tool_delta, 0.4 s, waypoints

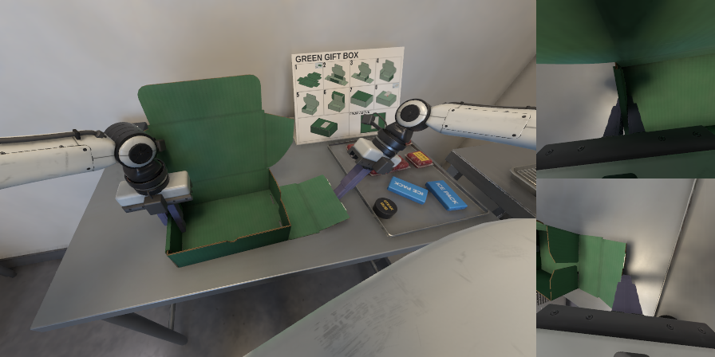R 201 468 377, -45 88 -12, 86 47 22, 0. L -228 471 272, -1 100 0, 97 1 26, 9. Base. Head -27 47. Camera 493, 0 73 68, 100 0 0

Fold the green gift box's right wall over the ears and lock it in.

R501456500523500500501 L499502503503500500492 B500500500
